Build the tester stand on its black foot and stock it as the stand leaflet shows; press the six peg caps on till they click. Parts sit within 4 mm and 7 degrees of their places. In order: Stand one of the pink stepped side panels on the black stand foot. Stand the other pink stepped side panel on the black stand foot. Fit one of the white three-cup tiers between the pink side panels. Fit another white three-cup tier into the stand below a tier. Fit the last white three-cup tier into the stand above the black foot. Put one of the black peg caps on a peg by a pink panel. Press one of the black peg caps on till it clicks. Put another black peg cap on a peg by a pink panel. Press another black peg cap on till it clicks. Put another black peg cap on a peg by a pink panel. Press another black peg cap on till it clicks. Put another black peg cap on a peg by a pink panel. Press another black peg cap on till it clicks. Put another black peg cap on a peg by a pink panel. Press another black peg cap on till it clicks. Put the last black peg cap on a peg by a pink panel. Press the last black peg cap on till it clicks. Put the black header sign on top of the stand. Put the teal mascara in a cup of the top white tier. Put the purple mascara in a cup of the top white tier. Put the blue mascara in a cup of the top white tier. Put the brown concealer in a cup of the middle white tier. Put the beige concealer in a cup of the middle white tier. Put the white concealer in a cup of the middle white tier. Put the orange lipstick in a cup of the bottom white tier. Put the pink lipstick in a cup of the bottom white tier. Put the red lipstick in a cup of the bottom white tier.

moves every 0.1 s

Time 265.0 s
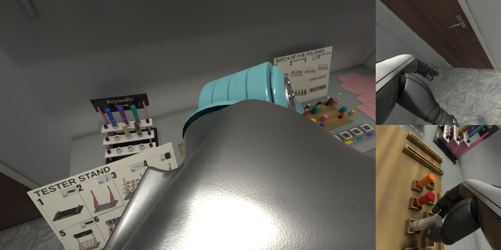C549 R569663373503599515401500516025t515527624i521567625m504567625e560591309 L376548206500600500595500467096t515512623i521394624m504394625e404548144 E429550

R504499498i500495500m500495500
Rt500504500i500495500m500495500
Rt500504500i500495500m500495500
Rt500504500i500495500m500495500
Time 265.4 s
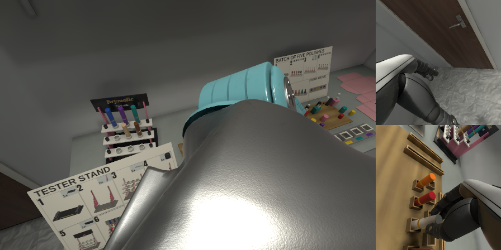C549 R569663373503599515401500516015t515531625i521562626m504561625e560591309 L376548206500600500595500467096t515512623i521394624m504394625e404548144 E429550

Rt500499500i500499500m500495500
R500501500t500502499i500498499m501500500
Rt501508498i500495498m500499499
Rt501515496i500492498m500498499
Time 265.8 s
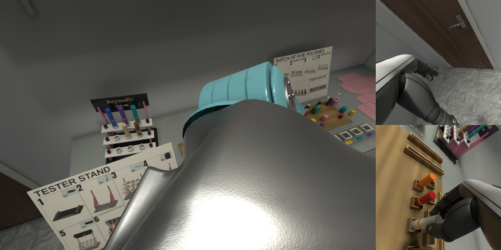C549 R569663373503599515401500516014t515532624i521560625m504560625e560591309 L376548206500600500595500467096t515512623i521394624m504394625e404548144 E429550

Rt501513497m500497499
R500498500i499491497
R500490499m500496498
R499479499t501512496
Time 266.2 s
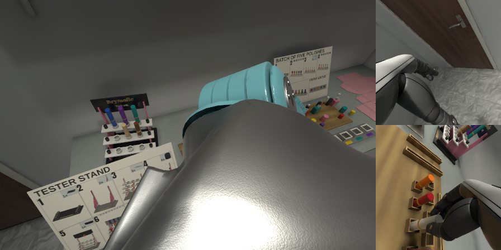C549 R569660373503599515401500516012t515533625i521560626m504560625e561591307 L376548206500600500595500467096t515512623i521394624m504394625e404548143 E429550

R498466498
R495458497500499500500t502513496e506500482
R486458496500497501500t502514496i500490497
R475462496500496501500t502515495i500489496m501496498
